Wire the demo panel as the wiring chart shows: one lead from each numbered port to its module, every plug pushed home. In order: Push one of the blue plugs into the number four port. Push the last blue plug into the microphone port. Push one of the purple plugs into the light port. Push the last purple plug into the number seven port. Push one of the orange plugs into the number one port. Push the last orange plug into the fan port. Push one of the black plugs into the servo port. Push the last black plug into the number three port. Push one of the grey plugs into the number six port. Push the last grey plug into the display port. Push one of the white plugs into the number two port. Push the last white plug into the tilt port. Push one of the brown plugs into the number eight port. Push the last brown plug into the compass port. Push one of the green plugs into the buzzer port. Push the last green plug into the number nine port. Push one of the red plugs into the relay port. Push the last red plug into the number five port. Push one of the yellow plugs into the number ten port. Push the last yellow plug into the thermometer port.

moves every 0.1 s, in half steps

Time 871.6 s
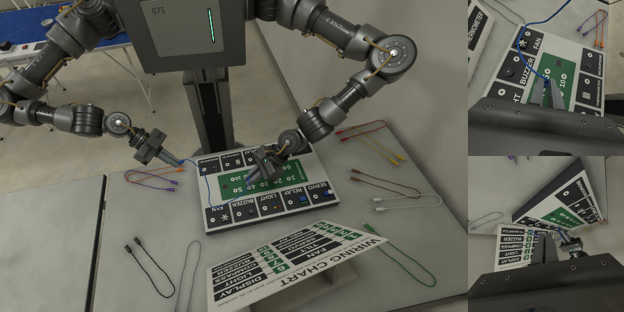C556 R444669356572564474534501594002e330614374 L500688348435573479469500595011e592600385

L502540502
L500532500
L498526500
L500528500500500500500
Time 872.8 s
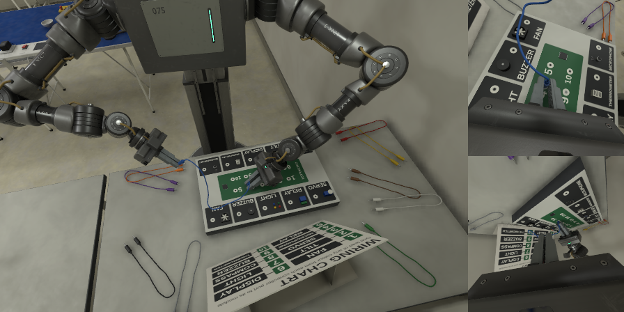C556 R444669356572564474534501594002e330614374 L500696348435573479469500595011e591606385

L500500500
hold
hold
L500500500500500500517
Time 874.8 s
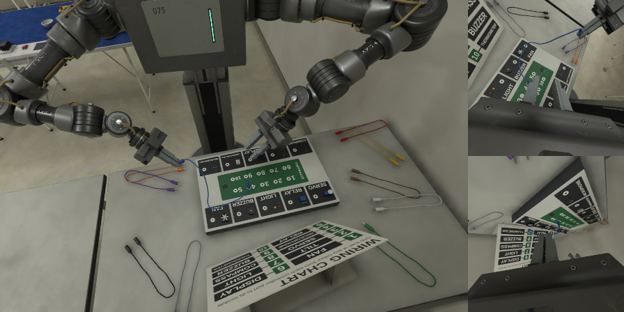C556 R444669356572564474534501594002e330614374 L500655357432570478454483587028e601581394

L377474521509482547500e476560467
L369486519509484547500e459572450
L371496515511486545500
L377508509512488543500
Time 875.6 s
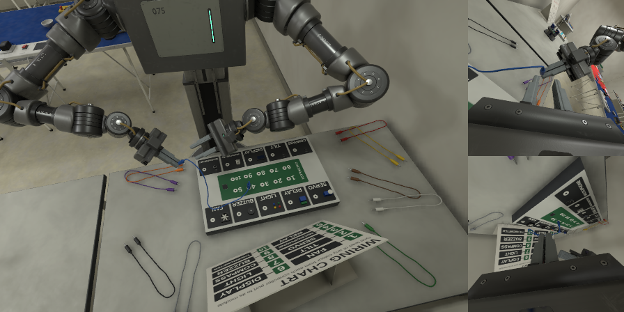C556 R444669356572564474534501594002e330614374 L457659360409533473459449576028e581616380

L478532493502498508500
L490520493e488518499
L498510498e494504498
L500502500
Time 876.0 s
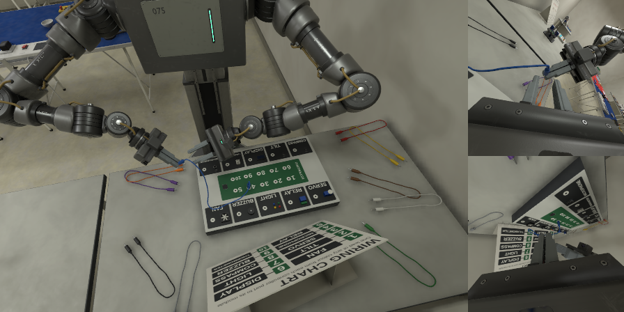C556 R444669356572564474534501594002e330614374 L455663359409531473460448575028e578620379

hold
hold
L492500498
L482502493
L469502486
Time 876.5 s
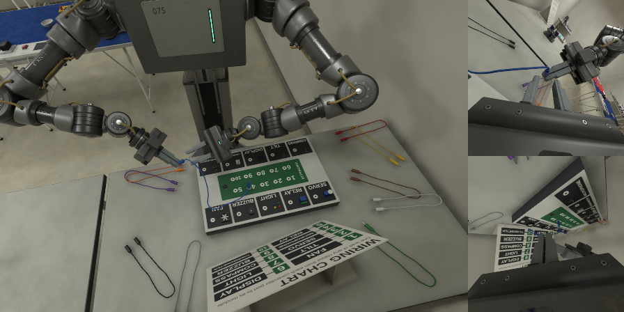C556 R444669356572564474534501594002e330614374 L453663358409531473460448575028e577621378

L461502482
L465500484
L475502489
L488500495
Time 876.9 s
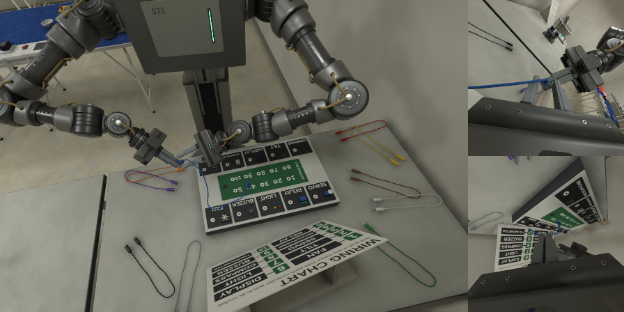C556 R443669356572564474534501594002e330614374 L446663355409531473460448575028e570622374

hold
hold
L500500500500500502473
hold
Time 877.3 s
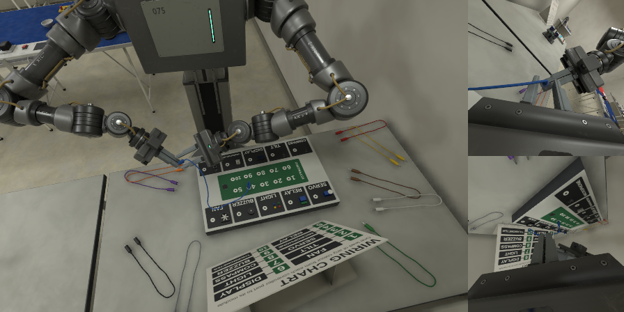C556 R444669356572564474534501594002e330614374 L446663355409530473461448575028e570623374

hold
hold
hold
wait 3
R500500500500500500520
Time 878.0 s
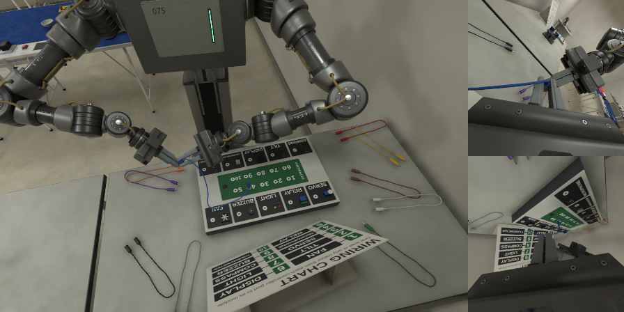C556 R443669356572564474533501594002e330614374 L446663354409530473460448575011e570623374

hold
hold
hold
R498498502
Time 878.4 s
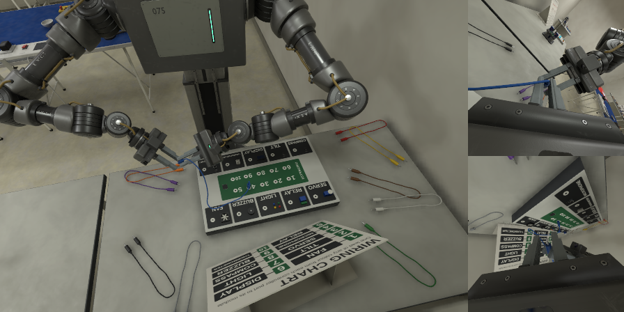C556 R443669356572564474533501594022e330614374 L446663355408530473461447575011e570623374

R494494504
R488490505502500502500
R480488507504500508500
R477492509507500516500 L506500502498500496500
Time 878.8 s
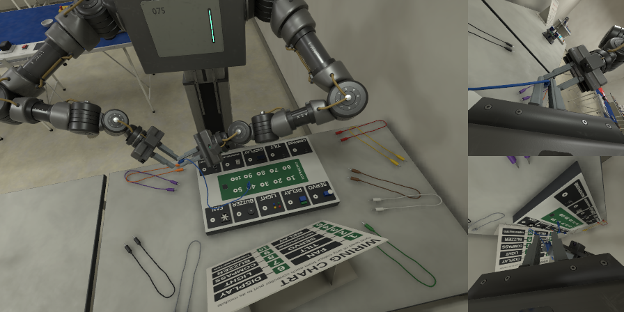C556 R441668357570566475533500594022e329611374 L446663355409530473461447575011e570623374

R477502509510502527500 L514502509495502490500
R482520505516502541500 L525504519489504481500
R488540503519502551500 L538508530484506471500e517456491
R490562499521502557500 L552510539478510459500
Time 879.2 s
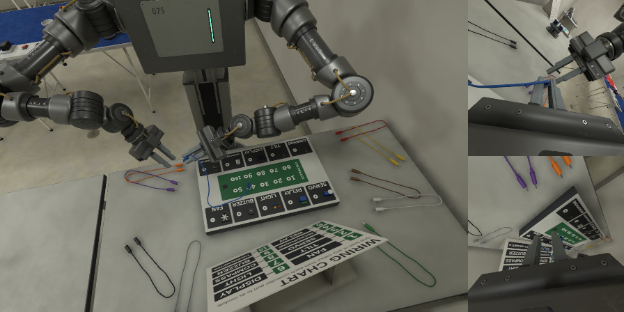C556 R437671359551584482534499594022e342600361 L451664358413540472456459580011e573618374

R490580497523504561500 L561514548477516451500
R490588497521504557500e656484437 L563522552477520449500
R492586500519504551500e639506458 L561532550481520451500
R494574500516502541500 L554538543484518459500
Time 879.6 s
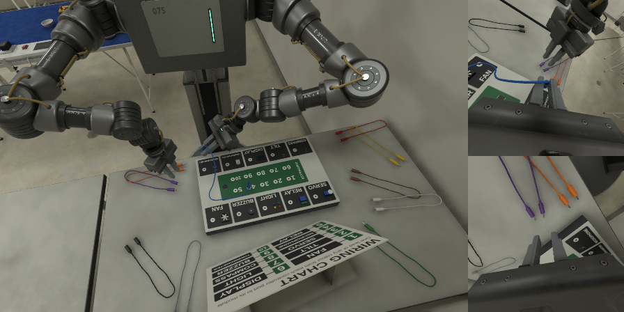C556 R435689358514599495537499593022e371597348 L464669368427563474458488590011e575605370

R496552502511500527500 L542540534490516469500
R498530502505500516500 L527538524493512480500
R500512502 L515530515
L508520508
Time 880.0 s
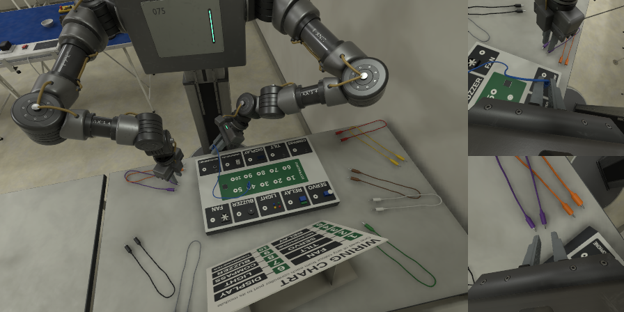C556 R435696358500600500537500593022e382600346 L470676374436573476464500593011e574605370

hold
hold
hold
L500500500500500498500
